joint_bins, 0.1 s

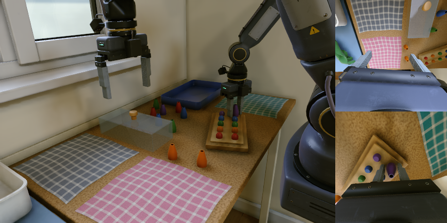R joints -19 42 -8 110 -24 36 50, 428 -118 40, 0 0 -100, -29 -96 0, 36. L joints 5 22 -1 83 -20 74 -1, 486 323 236, 0 0 -100, 0 -100 0, 110. Torso joints 505. Base. Camera 24 669 397, 64 -67 -37, -73 -68 -4

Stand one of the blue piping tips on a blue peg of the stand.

127 124 129 128 129 132 127 84 128 128 128 128 128 128 128 255 128 128 128 128
